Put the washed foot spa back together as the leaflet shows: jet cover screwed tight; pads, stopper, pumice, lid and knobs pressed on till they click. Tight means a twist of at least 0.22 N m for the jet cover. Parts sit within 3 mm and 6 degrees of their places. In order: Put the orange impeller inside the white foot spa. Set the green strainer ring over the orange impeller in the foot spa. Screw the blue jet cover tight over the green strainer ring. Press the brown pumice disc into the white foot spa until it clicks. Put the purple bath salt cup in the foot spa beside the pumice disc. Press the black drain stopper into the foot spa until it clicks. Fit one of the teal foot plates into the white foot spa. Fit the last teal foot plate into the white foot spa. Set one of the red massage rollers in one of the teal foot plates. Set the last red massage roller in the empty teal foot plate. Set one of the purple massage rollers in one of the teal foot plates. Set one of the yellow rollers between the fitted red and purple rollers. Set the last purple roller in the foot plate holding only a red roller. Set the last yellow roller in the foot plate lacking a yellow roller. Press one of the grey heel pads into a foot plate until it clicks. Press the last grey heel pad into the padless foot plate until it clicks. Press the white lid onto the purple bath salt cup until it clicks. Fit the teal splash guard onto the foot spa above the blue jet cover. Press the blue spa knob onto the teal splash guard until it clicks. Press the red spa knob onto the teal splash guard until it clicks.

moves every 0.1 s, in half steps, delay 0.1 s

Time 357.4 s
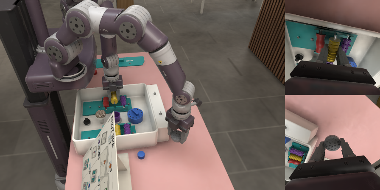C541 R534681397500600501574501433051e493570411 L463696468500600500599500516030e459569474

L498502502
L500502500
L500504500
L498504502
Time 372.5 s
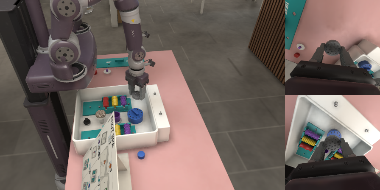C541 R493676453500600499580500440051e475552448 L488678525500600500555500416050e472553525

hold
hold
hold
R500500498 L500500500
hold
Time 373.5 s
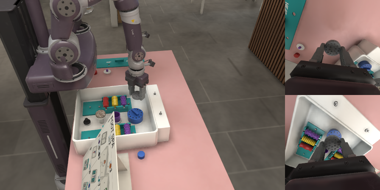C541 R493676452500600499580500440051e473552446 L488679524500600500555500416050e470553523

R492498492502500498500 B469473500
B461467500
L496496494 B457464500
R498498500 B458465500
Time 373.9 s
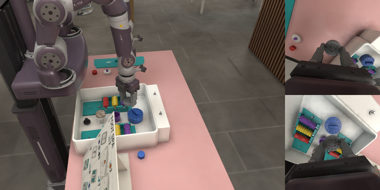C541 R479676437500600500580500440051e459551429 L474678509500600500554500416050e456553507

B461467500
B466471500
B476480500
B487489500
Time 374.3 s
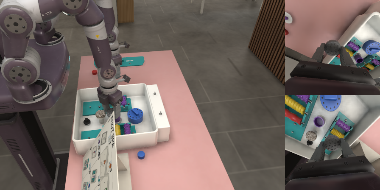C541 R465676420500600500580500440051e447552415 L460678493500600500555500416050e443553493

hold
hold
hold
hold
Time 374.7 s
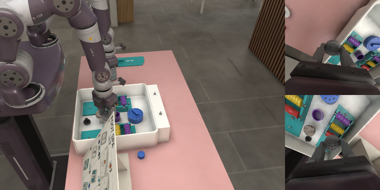C541 R464676420500600499580500440051e446552414 L459679492500600500555500416050e442553492

hold
hold
hold
hold
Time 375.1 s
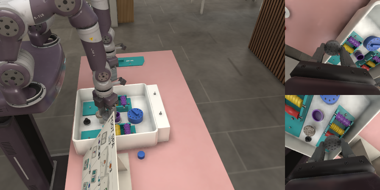C541 R463676419500600500580500440051e446552414 L459678491500600500555500416050e442553492

R496500500 L494498496
R490500498 L486496488
R482498496 L477496475500502500500
R474500493 L467498465500504500500
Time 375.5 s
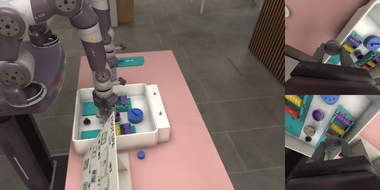C541 R463677419500600500580500440051e446552414 L458678490500600500555500416050e442553491

R466502493 L461502459500506500500
R460502495 L455504453
R452504493e474502497 L455504451500504500500e497500476
R450506489 L453502451500506500500
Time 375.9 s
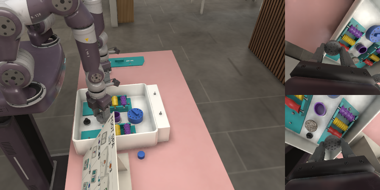C541 R455677418500600500580500440051e441551414 L449679480500600500552500414050e439552481

R452512487 L453502451
R454516487 L457502455500504502500
R460518489 L457510459
R466520489 L457520463498504500500
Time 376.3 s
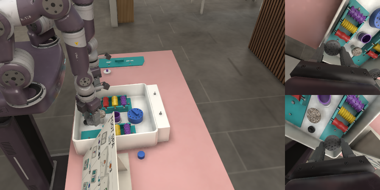C541 R445680415500600500580500440051e436554412 L439680469500600500548500413050e435553470

R474520493 L461524469
R480516496 L467522477
R488510498500502500500 L476516485
R492506498 L486510492
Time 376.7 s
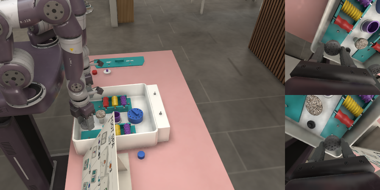C541 R440685413500600500580500440051e437558413 L431685463500600500547500412050e433558461

Re435510477 L494504496e490506500
Re433506476
Re432506478
Re432506478
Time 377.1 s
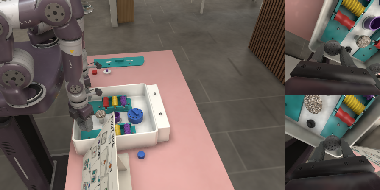C541 R439685413500600500580500440051e438558413 L430686462500600499547499412050e432559461

hold
L498500500
R500500500
R498508502 L500504502
R498514502 L500510504
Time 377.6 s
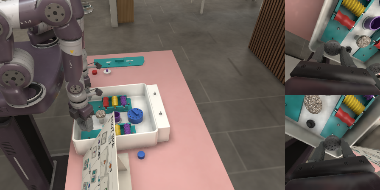C541 R439686413500600500580500440051e438558413 L430686462500600499547499412050e432559461

R498516502500498500500 L500512504
R498518502 L500510504
R498518502 L502510502
R498520502 L502510502
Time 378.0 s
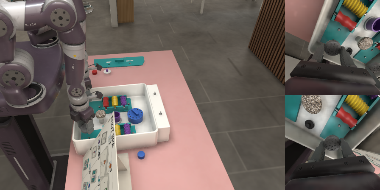C541 R439691413500600500580500440051e441563414 L431689463500600499547499412050e434562461

R498522500 L500516502
R498520500 L500520502
R498520500 L500522502
R500520502 L498522500
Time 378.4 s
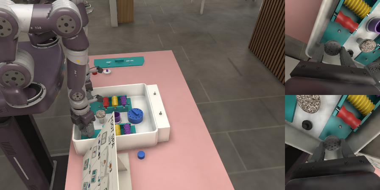C541 R439696413500600500580500440051e443569415 L431694463500600499547500412050e436567460

R500522502 L496520500
R498522500 L496518502
R498522502 L498520502
R500520502 L500520502
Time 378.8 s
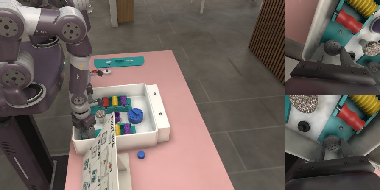C541 R439701414500600500580500440051e445574416 L431699463500600499547500412050e438572459

L498522500
R498502500 L498522498
L498512500
hold
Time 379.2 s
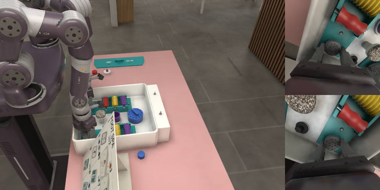C541 R439703414500600500580500440051e446576416 L431703463500600500547500412050e439577457

hold
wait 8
R498500500
hold
R498500500
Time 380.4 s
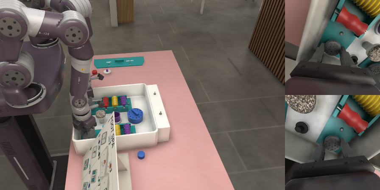C541 R439703413500600500580500440051e446576416 L431703463500600499547499412050e439577458

hold
R500500502
R500502502
hold
R498502500
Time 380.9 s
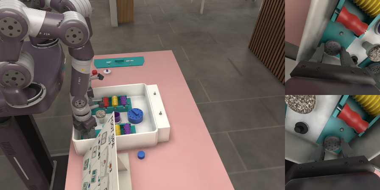C541 R439704414500600500580500440051e446577416 L431703463500600499547499412050e439577458

hold
R498500500
R498502500
hold
R498498500
hold
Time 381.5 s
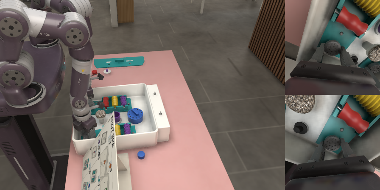C541 R439704413500600500580500440051e446577416 L431703463500600499547499412050e439577458

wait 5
R500498500
hold
R500500500
R498502500
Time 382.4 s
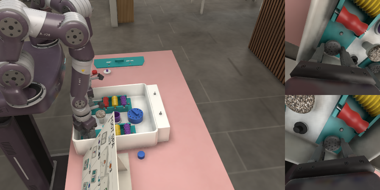C541 R440704413500600500580500440051e447577416 L431703463500600499547500412050e439577458

R498502500
R498502500
R498504502
hold
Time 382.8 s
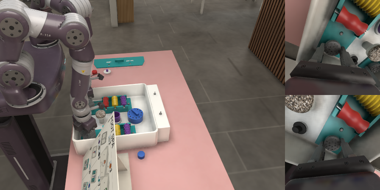C541 R439705413500600500580500440051e447578416 L431703463500600499547500412050e439577458

hold
R498502500
hold
R498502500
